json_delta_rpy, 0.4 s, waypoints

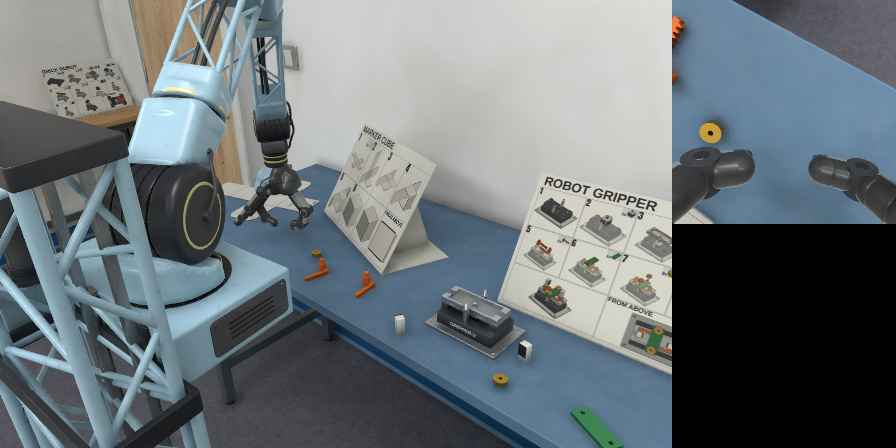R 583 333 85, 0 0 -100, -27 96 0, 39, tips 0 -34 158, 30 123 159, 0 29 160, -30 123 158. Base. Camera -289 -628 717, 67 60 -44, 64 -77 -6

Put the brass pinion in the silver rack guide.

{"arm": {"position": {"x": 0.4, "y": 159.6, "z": -9.5}, "rotation": {"roll": 0.0, "pitch": -0.1, "yaw": 3.6}, "grip": 0.25, "thumb": {"thumb_x": 0.0, "thumb_y": 2.1, "thumb_z": 0.4}, "index": {"index_x": 0.0, "index_y": 2.2, "index_z": -1.6}, "middle": {"middle_x": 0.0, "middle_y": 0.3, "middle_z": 0.1}, "ring": {"ring_x": 0.0, "ring_y": 1.6, "ring_z": -1.5}}}
